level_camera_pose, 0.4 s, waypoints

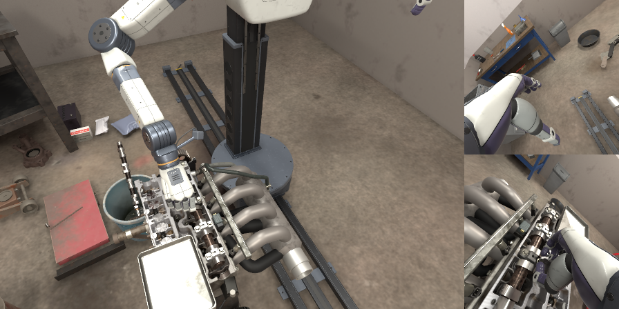R -138 730 476, -1 100 1, 45 1 -89, 4, tips 18 33 107, 18 61 108, 7 43 74, -10 40 65, -21 39 59. L 364 216 507, 0 100 0, -44 0 90, 96, tips 15 12 123, 21 -106 124, 4 -106 125, -13 -107 122, -28 -104 102. Base. Camera 1474, -1 74 68, 100 1 0
R466682369499600501545501411004t500500500i500500500m500500500r500500500l500500500 L591554377500600500456500590096t500500500i500500500m500500500r500500500l500500500 B500500500

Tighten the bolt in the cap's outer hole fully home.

R465682368499600501576501435005r500501499
